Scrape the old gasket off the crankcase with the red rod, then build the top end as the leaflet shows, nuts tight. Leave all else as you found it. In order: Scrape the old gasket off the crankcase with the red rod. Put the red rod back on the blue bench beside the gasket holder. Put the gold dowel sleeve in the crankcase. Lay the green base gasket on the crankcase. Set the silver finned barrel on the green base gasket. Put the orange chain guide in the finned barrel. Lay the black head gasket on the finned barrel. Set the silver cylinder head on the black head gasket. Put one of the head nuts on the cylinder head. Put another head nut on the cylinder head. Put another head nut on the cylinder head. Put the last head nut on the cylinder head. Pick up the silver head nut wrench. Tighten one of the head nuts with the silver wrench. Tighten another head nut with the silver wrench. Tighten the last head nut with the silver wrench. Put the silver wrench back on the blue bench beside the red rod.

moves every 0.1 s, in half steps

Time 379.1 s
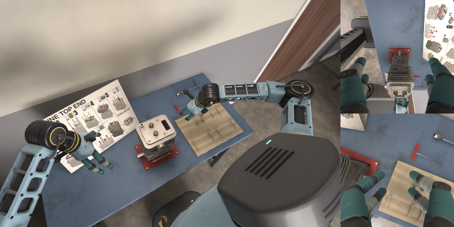C557 R534690376472594520561501580045t519469631i519530631m481530631r481470631e623623355 L446655308527595515452499588112t519566631i519434631m481434631r481566631e424619226

R588632542500478500500
R591630540500480500500
R580612535500484500500
R561586528500488500500
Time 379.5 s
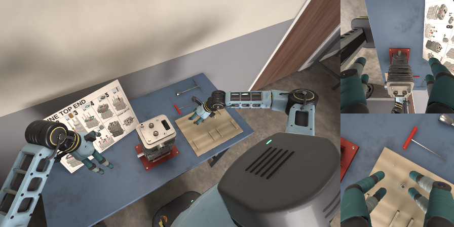C557 R548711383470594517551501586045t519469631i519530631m481530631r481470631e631630351 L446655308526595515452499588112t519566631i519434631m481434631r481566631e424619226

R537550518502492501500
R518524509
hold
hold
